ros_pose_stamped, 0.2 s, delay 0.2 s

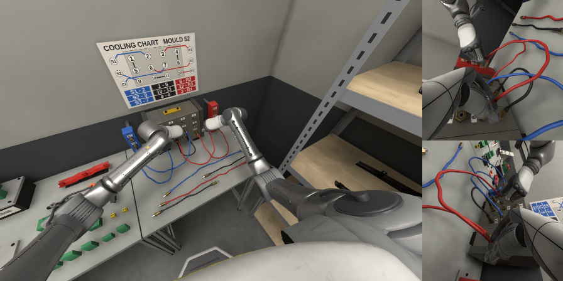R 743 -214 131, 61 4 -79, 4 100 8, 0, tips 18 39 122, 19 61 124, 7 48 69, -11 47 62. L 720 -21 133, 47 6 -88, -22 98 -5, 0, tips 18 -40 123, 19 -61 124, 7 -49 68, -11 -46 61. Base. Camera 133 -26 713, 65 -22 -73, -32 -95 0
right_pose: {position: {x: 0.7434, y: -0.2138, z: 0.1311}, orientation: {x: 0.031, y: 0.946, z: 0.031, w: 0.321}}
right_gripper: {position: 0.0000}
right_thumb: {thumb_x: 0.0177, thumb_y: 0.0389, thumb_z: 0.1222}
right_index: {index_x: 0.0193, index_y: 0.0605, index_z: 0.1237}
right_middle: {middle_x: 0.0072, middle_y: 0.0482, middle_z: 0.0694}
right_ring: {ring_x: -0.0108, ring_y: 0.0466, ring_z: 0.0615}
left_pose: {position: {x: 0.7202, y: -0.0206, z: 0.1332}, orientation: {x: -0.111, y: 0.963, z: 0.002, w: 0.245}}
left_gripper: {position: 0.0000}
left_thumb: {thumb_x: 0.0178, thumb_y: -0.0397, thumb_z: 0.1228}
left_index: {index_x: 0.0189, index_y: -0.0611, index_z: 0.1241}
left_middle: {middle_x: 0.0067, middle_y: -0.0485, middle_z: 0.0684}
left_ring: {ring_x: -0.0107, ring_y: -0.0464, ring_z: 0.0610}
base: {forward: 0.0000, left: 0.0000, turn_left: 0.000}

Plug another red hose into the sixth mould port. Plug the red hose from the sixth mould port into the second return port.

right_pose: {position: {x: 0.7435, y: -0.2137, z: 0.1311}, orientation: {x: 0.031, y: 0.946, z: 0.031, w: 0.321}}
right_thumb: {thumb_x: 0.0187, thumb_y: 0.0440, thumb_z: 0.1204}
right_index: {index_x: 0.0202, index_y: 0.0553, index_z: 0.1210}
right_middle: {middle_x: 0.0072, middle_y: 0.0483, middle_z: 0.0696}
right_ring: {ring_x: -0.0108, ring_y: 0.0463, ring_z: 0.0608}
left_pose: {position: {x: 0.7245, y: -0.0194, z: 0.1357}, orientation: {x: -0.134, y: 0.967, z: 0.003, w: 0.215}}
left_thumb: {thumb_x: 0.0184, thumb_y: -0.0465, thumb_z: 0.1205}
left_index: {index_x: 0.0199, index_y: -0.0544, index_z: 0.1211}
left_middle: {middle_x: 0.0066, middle_y: -0.0489, middle_z: 0.0684}
left_ring: {ring_x: -0.0106, ring_y: -0.0465, ring_z: 0.0605}
base: {forward: 0.0001, left: 0.0000, turn_left: 0.000}
